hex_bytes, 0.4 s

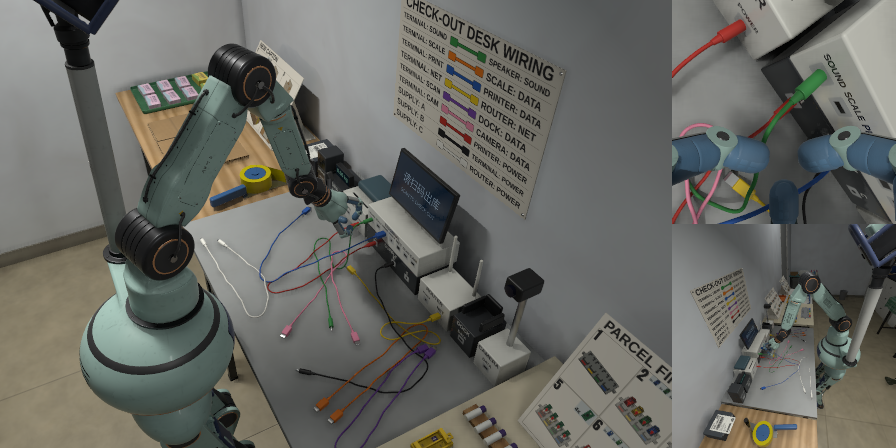R 42 985 1204, 51 81 29, 75 -25 -61, 21, tips 0 -18 132, 16 9 133, -16 9 132. Base. Camera 1112, 0 63 77, 100 0 0

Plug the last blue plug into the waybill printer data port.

8BE3A174A932804625D4A800800800800800800800800800800800800
